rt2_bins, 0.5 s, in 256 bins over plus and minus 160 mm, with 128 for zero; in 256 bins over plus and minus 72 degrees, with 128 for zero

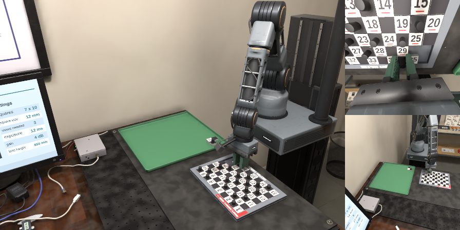R 348 166 810, 1 0 -100, 16 -99 0, 19. Base. Camera 936 817 1441, -39 -80 -45, -89 46 -4

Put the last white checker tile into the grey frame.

0 128 123 149 128 128 129 185 128 128 128
